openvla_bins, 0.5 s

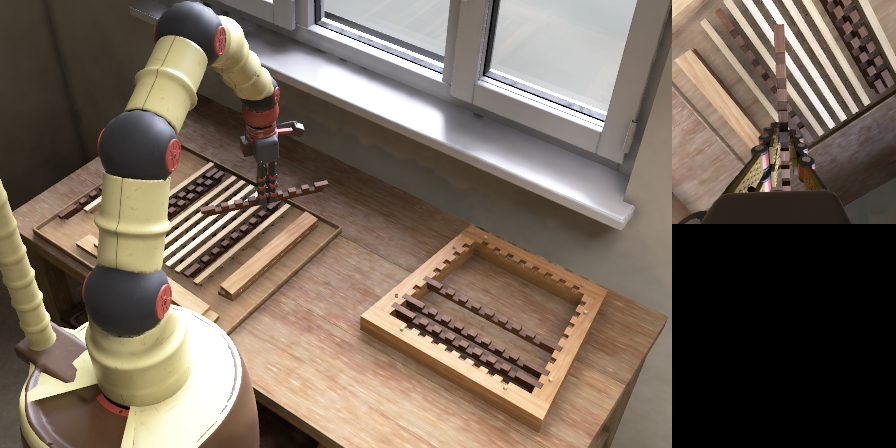R -162 -71 1950, -1 73 68, -33 -65 69, 13. Base. Camera 1388, 0 -73 -68

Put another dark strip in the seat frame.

210 150 103 127 155 153 17 128 128 128
